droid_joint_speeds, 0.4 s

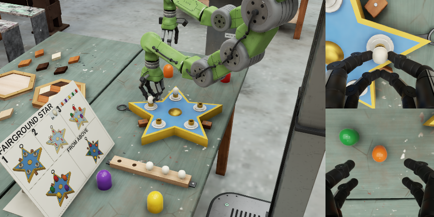R joints 22 16 41 47 132 131 21, 559 -388 176, 0 0 -100, 0 100 0, 82, tips 18 -49 147, 18 49 147, -18 49 147, -18 -49 147. L joints -29 23 12 61 140 119 -20, 518 -51 86, -1 -1 -100, 99 -17 0, 19, tips 18 18 146, 18 -17 146, -18 -4 146, -18 7 146. Torso joints 826. Base. Camera 30 1187 941, 28 -77 -57, -94 -34 0

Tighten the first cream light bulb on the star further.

[0.00, 0.00, 0.03, -0.01, -0.02, 0.04, -0.02, 0.35, 0.000, 0.000, 0.000, 0.000, 0.000, 0.000, 0.000, 0.000, 0.000, 0.000, 0.000, 0.000, -0.01, -0.12, 0.12, 0.07, -0.07, 0.10, -1.23, 0.96, 0.000, 0.000, 0.000, 0.000, 0.000, 0.000, 0.000, 0.000, 0.000, 0.000, 0.000, 0.000, -0.011, 0.000, 0.000, 0.000]
